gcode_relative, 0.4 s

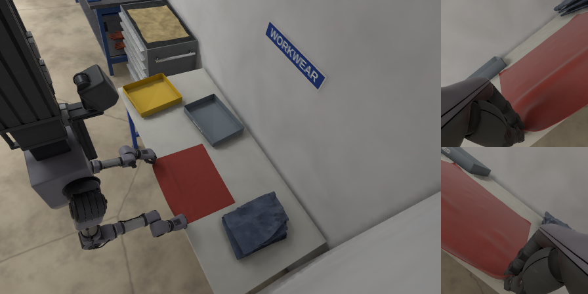R 418 -230 823, 25 5 -97, 97 6 25, 0, tips 14 38 125, 21 48 125, 5 48 126, -11 47 122, -28 48 109. L 420 216 823, 24 -4 -97, -97 7 -25, 0, tips 14 -39 125, 21 -50 125, 5 -48 126, -11 -47 122, -28 -48 109. Base. Camera 132 -704 2415, 39 43 -81, 86 -48 16

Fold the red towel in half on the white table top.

T1 G91 G1 X-19.9 Y-1.3 Z1.8 A2.0 B0.6 C-2.5 S0.0
T2 G91 G1 X-20.3 Y1.7 Z1.5 A-2.3 B0.1 C2.8 S0.0
